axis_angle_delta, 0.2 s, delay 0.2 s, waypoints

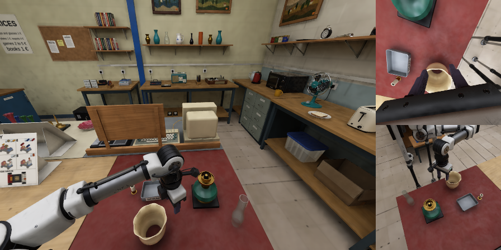R 562 14 1004, 2 2 -100, -88 -47 -3, 53. Base. Camera 260 -10 1503, 87 -10 -49, -11 -99 0

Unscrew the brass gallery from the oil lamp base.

position: 0.7 -1.1 0.8; rotation: -0.10 0.11 -0.99 9.4; gripper: 5.7
base: 0.0 0.0 0.0
